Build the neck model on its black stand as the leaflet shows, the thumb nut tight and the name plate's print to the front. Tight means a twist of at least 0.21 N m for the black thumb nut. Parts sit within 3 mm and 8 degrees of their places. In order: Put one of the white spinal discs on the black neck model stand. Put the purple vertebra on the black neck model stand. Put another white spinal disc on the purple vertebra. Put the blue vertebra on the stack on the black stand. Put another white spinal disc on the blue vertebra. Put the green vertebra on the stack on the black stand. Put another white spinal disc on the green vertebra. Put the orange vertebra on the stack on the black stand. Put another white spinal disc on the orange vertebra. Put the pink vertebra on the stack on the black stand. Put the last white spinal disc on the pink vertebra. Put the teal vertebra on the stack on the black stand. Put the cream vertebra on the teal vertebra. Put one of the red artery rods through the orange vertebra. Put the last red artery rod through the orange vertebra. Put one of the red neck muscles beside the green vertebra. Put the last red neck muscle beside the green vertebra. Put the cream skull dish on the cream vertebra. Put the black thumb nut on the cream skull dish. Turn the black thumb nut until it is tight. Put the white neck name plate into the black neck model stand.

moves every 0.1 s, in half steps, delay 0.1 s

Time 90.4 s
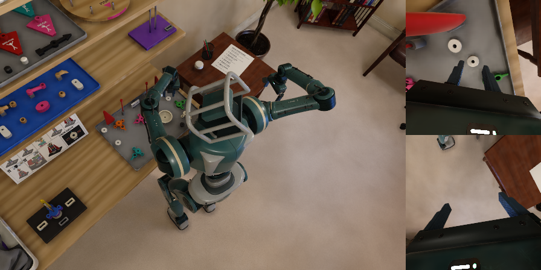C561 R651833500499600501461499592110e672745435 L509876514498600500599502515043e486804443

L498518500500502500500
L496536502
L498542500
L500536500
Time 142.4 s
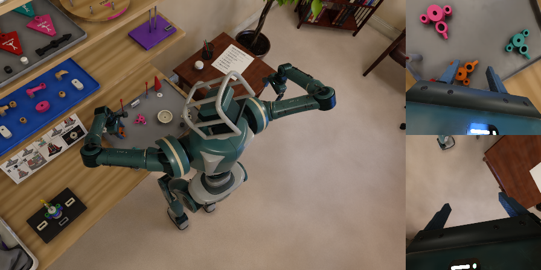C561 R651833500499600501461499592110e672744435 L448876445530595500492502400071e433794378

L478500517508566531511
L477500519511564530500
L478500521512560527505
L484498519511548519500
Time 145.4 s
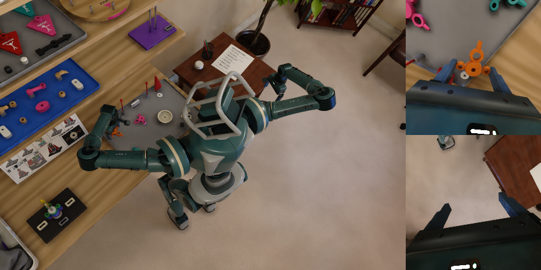C561 R651833500499600501461499592110e672744435 L437865434500600502475502403074e433787364

L480462401498422501500
L478458401498422501500
L475458405500422500500
L471460406499422498500
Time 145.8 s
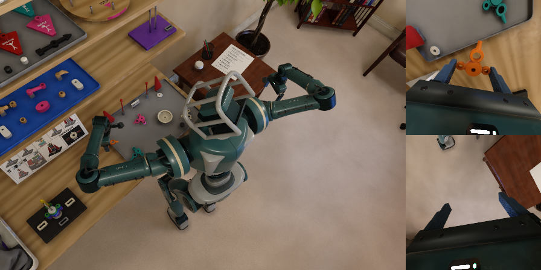C561 R651833500499600501461499592110e672744435 L433857414499600502533502405074e439785342

L468460409499422498500
L466460415498422501500
L463458418498422501500
L459458419500422500500e542508448
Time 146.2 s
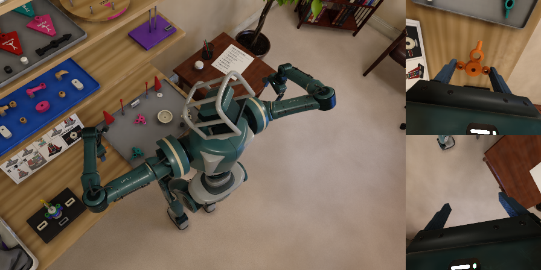C561 R651833500499600501461499592110e672744435 L427849398498600501575502433074e446785328

L455460421500422500500e540512453
L452460424500422500500e533512464
L451460427498422501500e526508473
L447460428497422499500e517504483
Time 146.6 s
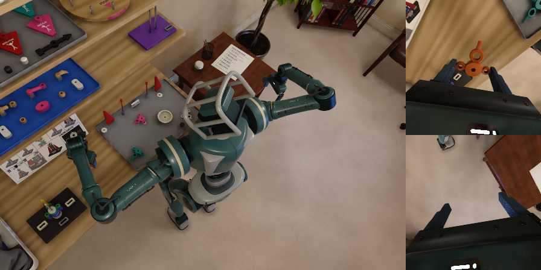C561 R651833500499600501461499592110e672744435 L416839380498600500600502493074e456788317

L445460429500422500500e513506489
L442462430500424500500
L440464424498426501500
L433470414498432501500
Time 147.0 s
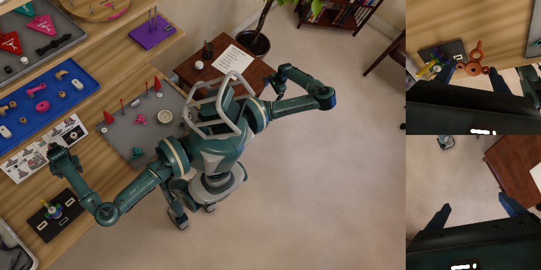C561 R651833500499600501461499592110e673744435 L405832368499600500591501542074e457789315

L425478402498442501500
L422492395498460501500e491498510
L428502399499476503500e484500515
L444508419499490503500e484498515
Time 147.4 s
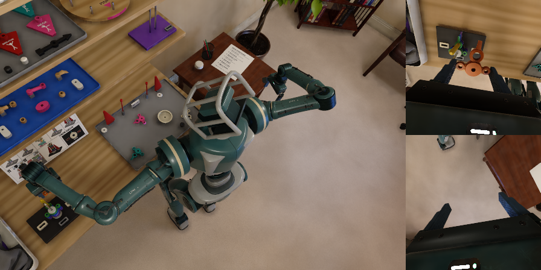C561 R651834500499600501461499592110e673744435 L387828344500600499567501574074e455788317

L460508445
L479506472
L492502490498502501500
hold
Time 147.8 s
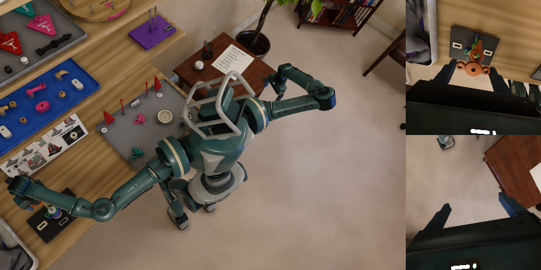C561 R651833500499600501461499592110e672744435 L382829337499600499567501575074e453787319

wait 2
L502500499
L505502496
L509502495
L511502494500502500500
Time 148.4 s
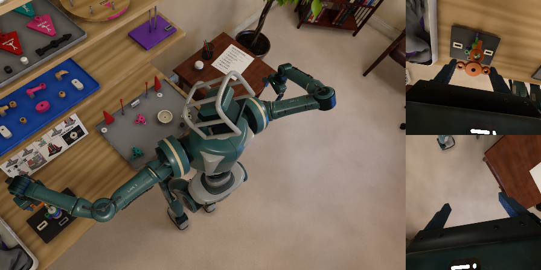C561 R651833500499600501461499592110e672744435 L382830336499600498567502574074e454787318

L511502494
L510502492
L507504495
L502506499
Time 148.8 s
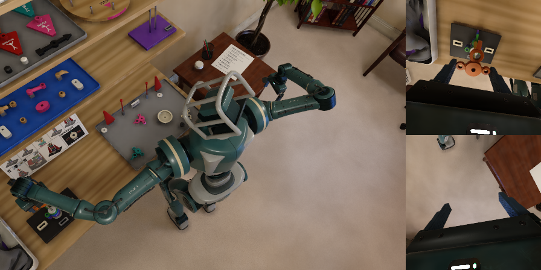C561 R651833500499600501461499592110e672744435 L384830335499600498567502574074e456787316

L500508500
L500508500
L502510499
L500512500
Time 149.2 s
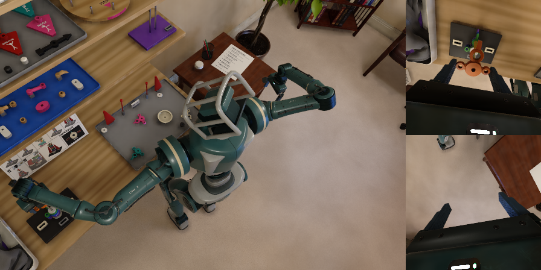C561 R651833500499600501461499592110e672744435 L384832335499600498567502574074e457788316

L499512498
L499512498
L501512497
L499512498
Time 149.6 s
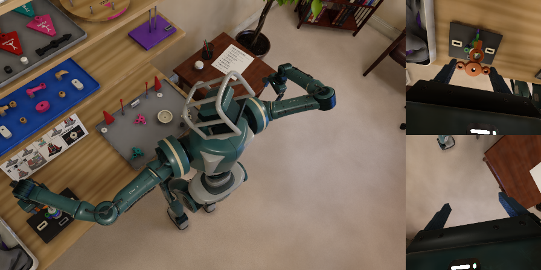C561 R651833500499600501461499592110e672744435 L385834335499600499567502574074e457788315

L499512498
L501512497
L500500500500500500500
hold
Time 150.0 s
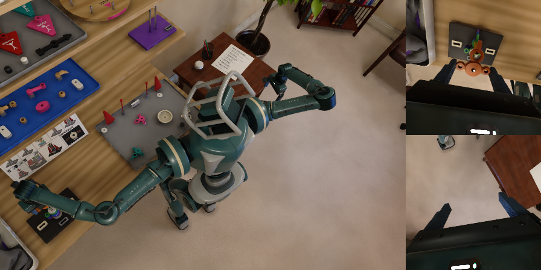C561 R651834500499600501461499592110e672744435 L384836335499600499567502574074e457788315

hold
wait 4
L500502500
L501502502
L501504502
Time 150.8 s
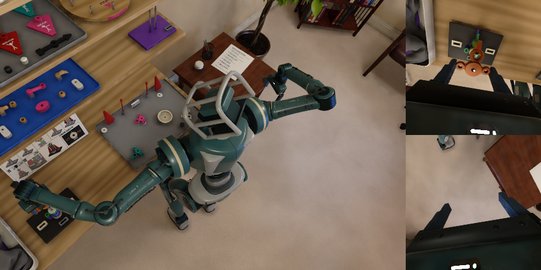C561 R651833500499600501461499592110e672744435 L385836335499600499567502574074e457788315

hold
L500506500
L502506499
L500504500
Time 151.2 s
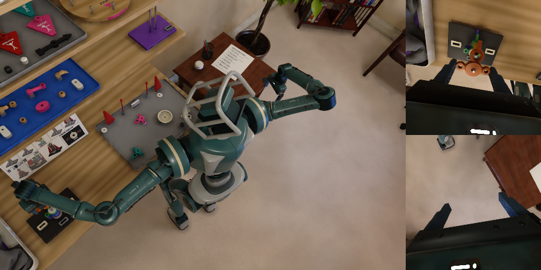C561 R651833500499600501461499592110e672744435 L385837335499600499567501574074e457788315

hold
hold
L500502500500502500508
L500514500501502502500
L499524498503500503500
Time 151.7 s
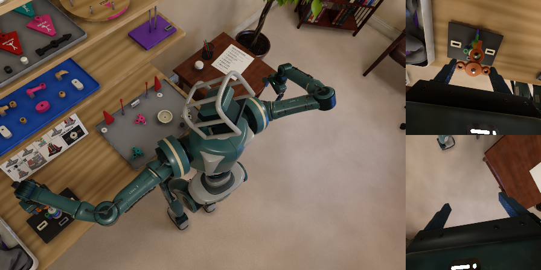C561 R651833500499600501461499592110e672744435 L385838335499600499568502573075e457788315

L499528498511500511500
L500528500518500519500
L500528500522500526500
L498528501526500529500e557536464
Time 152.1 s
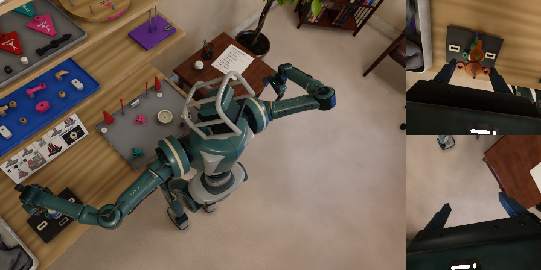C561 R651833500499600501461499592110e672744435 L384843335491599506568502573075e461789312

L498528501529500532500
L498530501528500530500
L498538501524498525500
L498546501518500519500
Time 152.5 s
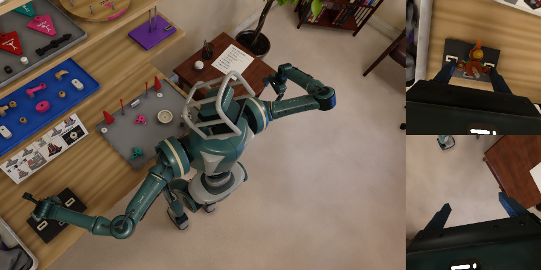C561 R651833500499600501461499592110e672744435 L384849335470592525568502574075e473797305

L500544500509500512500
L500536500e505522502
L500522500
hold
